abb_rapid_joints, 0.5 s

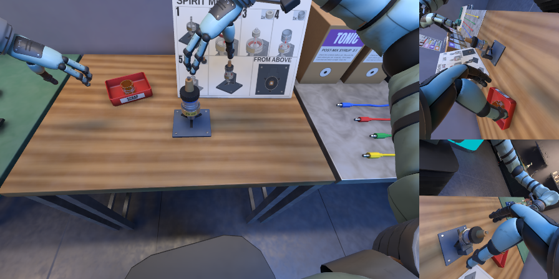R joints 94 61 -56 90 -87 99 94, 495 -119 232, 12 1 -99, -31 95 -3, 81, tips 12 -11 103, 18 89 104, 3 90 106. L joints 72 57 -34 81 -109 100 79, 585 212 164, 33 -2 -94, 16 99 4, 62, tips 13 -2 105, 18 -77 106, 4 -76 105. Torso joints 221. Base. Camera 149 -19 453, 55 -17 -82, -24 -97 4
T_ROB_R: MoveAbsJ [93.7,60.6,-55.8,90.0,-86.7,98.7,93.9], vmax, fine, tool0;
T_ROB_R: g_MoveTo 80.6;
T_ROB_R: Set_thumb [12.3,-10.7,103.1];
T_ROB_R: Set_index [17.8,88.8,104.4];
T_ROB_R: Set_middle [3.4,89.6,105.6];
T_ROB_L: MoveAbsJ [71.8,57.2,-33.6,80.8,-109.0,99.9,79.0], vmax, fine, tool0;
T_ROB_L: g_MoveTo 61.5;
T_ROB_L: Set_thumb [13.0,-2.2,104.8];
T_ROB_L: Set_index [17.6,-76.6,105.5];
T_ROB_L: Set_middle [3.5,-76.0,105.1];
Set_torso [221.3];
Set_base [0.0,0.0,0.0];

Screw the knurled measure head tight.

T_ROB_R: MoveAbsJ [84.5,80.1,-47.5,104.6,-82.5,92.4,91.4], vmax, fine, tool0;
T_ROB_R: Set_thumb [12.3,-11.0,103.2];
T_ROB_R: Set_index [17.8,88.9,104.5];
T_ROB_R: Set_middle [3.8,89.2,105.4];
T_ROB_L: MoveAbsJ [71.9,57.1,-33.7,80.5,-109.1,99.9,78.8], vmax, fine, tool0;
T_ROB_L: g_MoveTo 61.9;
T_ROB_L: Set_thumb [13.1,-1.4,104.8];
T_ROB_L: Set_index [17.6,-76.7,105.5];
T_ROB_L: Set_middle [3.6,-75.9,105.9];
Set_base [0.0,-0.1,0.0];
